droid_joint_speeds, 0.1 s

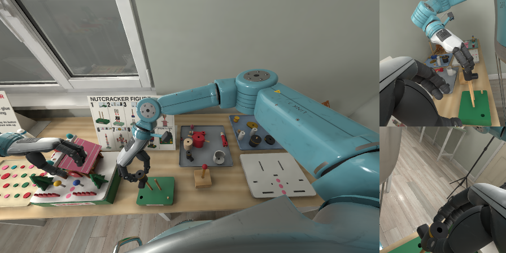R joints 88 9 -100 89 120 -53 -34, 314 92 207, -28 -6 -96, -27 96 2, 22, tips 15 29 124, 24 65 125, 6 66 125. L joints 43 60 -36 85 126 -92 -50, 375 288 247, -41 -35 -84, -27 93 -26, 42, tips 15 -18 124, 24 -75 125, 6 -75 125. Torso joints 420. Base. Head -16 48. Camera 111 -22 625, 64 -18 -74, -28 -96 0

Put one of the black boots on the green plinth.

[-0.03, -0.01, 0.01, -0.06, 0.00, -0.02, -0.05, 0.93, 0.000, 0.000, 0.000, 0.000, 0.000, 0.000, 0.000, 0.000, 0.000, 0.00, -0.01, 0.00, -0.01, 0.00, -0.01, 0.00, 0.57, 0.000, 0.000, 0.000, 0.000, 0.000, 0.000, 0.000, 0.000, 0.000, 0.000, 0.000, 0.000, 0.00, 0.00, 0.00]
